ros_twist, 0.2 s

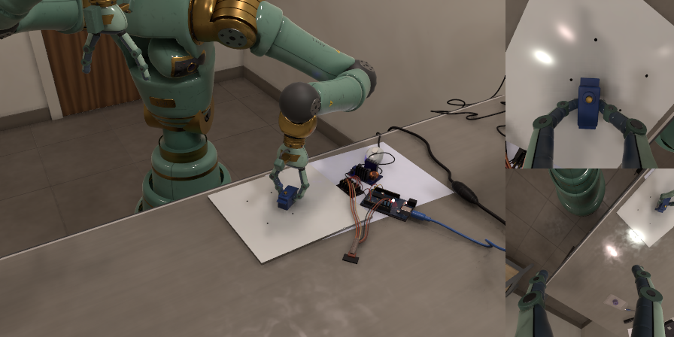R 351 71 270, 0 0 -100, 0 100 0, 83, tips 0 -50 96, 0 49 97. L 258 319 26, 16 -4 -99, -26 -96 0, 15, tips 0 12 96, 0 -14 97. Camera 924 442 536, -80 -23 -56, -27 96 0

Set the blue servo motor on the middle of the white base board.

right_twist: {linear: {x: 0.000, y: 0.000, z: 0.000}, angular: {x: 0.00, y: 0.00, z: 0.00}}
right_gripper: {position: 0.083}
right_thumb: {thumb_x: 0.000, thumb_y: 0.000, thumb_z: 0.000}
right_index: {index_x: 0.000, index_y: 0.000, index_z: 0.000}
left_twist: {linear: {x: 0.000, y: 0.000, z: 0.000}, angular: {x: 0.00, y: 0.00, z: 0.00}}
left_gripper: {position: 0.017}
left_thumb: {thumb_x: 0.000, thumb_y: 0.046, thumb_z: 0.015}
left_index: {index_x: 0.000, index_y: -0.066, index_z: 0.020}
